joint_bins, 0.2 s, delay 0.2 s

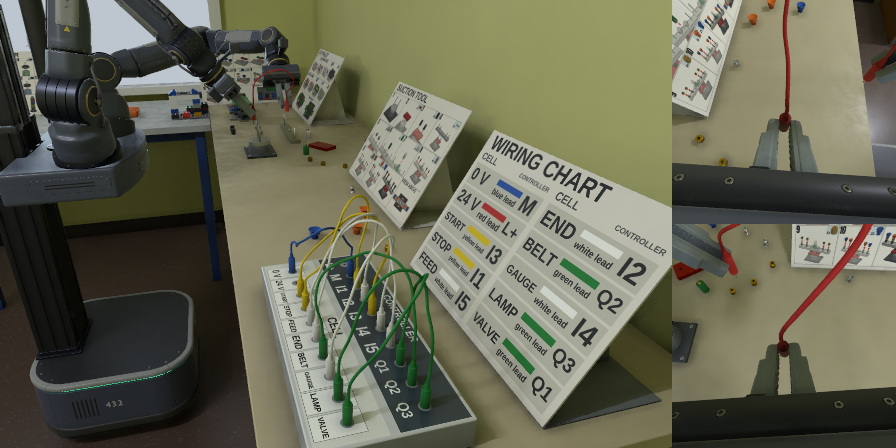R joints -70 31 -67 126 74 9 -72, 478 -132 988, 63 11 -77, 17 -98 0, 10. L joints 19 70 68 68 -44 61 -52, 592 -37 986, 3 -71 -71, -100 -4 0, 10. Torso joints 505. Base. Camera 380 -1472 1267, 22 88 -42, 97 -25 0

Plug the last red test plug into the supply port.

128 128 128 128 128 128 128 0 128 128 128 128 128 128 128 0 128 127 109 128
